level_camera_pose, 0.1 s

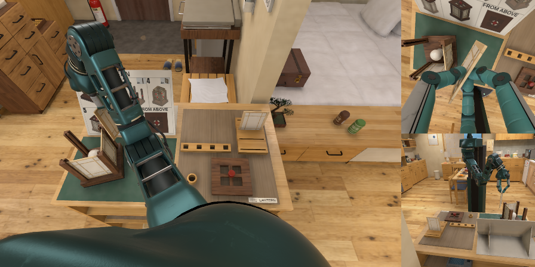R -290 444 417, -2 99 14, 96 6 -26, 1, tips 0 -12 153, 6 4 151, -7 4 150. Base. Camera 786, 0 83 56, 100 0 0
R428611354498599514596506474001t500500500i500500500m500500500 B500500500

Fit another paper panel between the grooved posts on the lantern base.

R413608348494599513599507490000t500511494i490494494m509495494
